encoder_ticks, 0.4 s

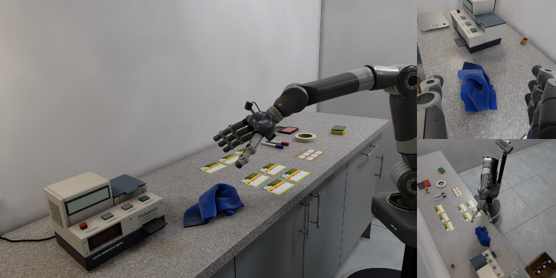R joints 17 6 23 94 -4 30 72, 754 80 194, 81 14 -57, 22 -97 6, 152, tips 0 -93 176, 30 90 178, 0 91 178, -30 91 178. Torso joints 523. Camera 849 1053 545, -2 -95 -30, -100 4 -6
2236,2120,2314,3116,1997,2385,2864,152,0,-93,176,30,90,178,0,91,178,-30,91,178,523

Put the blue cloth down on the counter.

done
